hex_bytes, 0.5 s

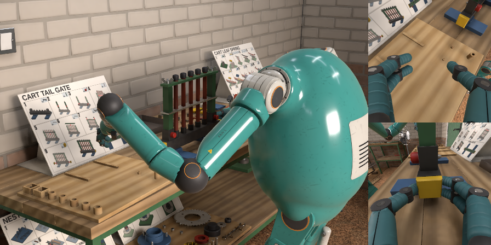R 133 617 2127, -58 13 -80, -81 0 59, 34, tips 0 -26 145, 12 25 146, -12 26 146. L -208 522 1602, -1 68 73, 100 2 -1, 60, tips 0 39 145, 12 -38 146, -12 -38 146. Base. Camera 1523, 0 28 96, 100 1 0

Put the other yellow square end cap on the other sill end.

8047FC81E800800800D958007BD81D8008277FD800829808800800800800800800866800800800800800800800800800800800800
